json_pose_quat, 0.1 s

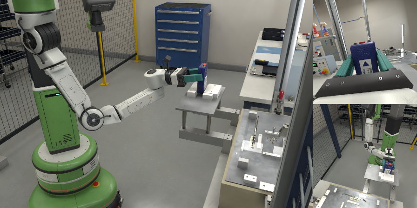R 538 591 86, 69 69 21, 71 -70 1, 66. Camera 1475 0 515, -82 34 -46, 39 92 -2
{"arm": {"position": [0.538, 0.591, 0.086], "rotation": [0.298, -0.578, -0.243, -0.720], "gripper": 0.066}}

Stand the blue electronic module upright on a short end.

{"arm": {"position": [0.539, 0.591, 0.082], "gripper": 0.056}}
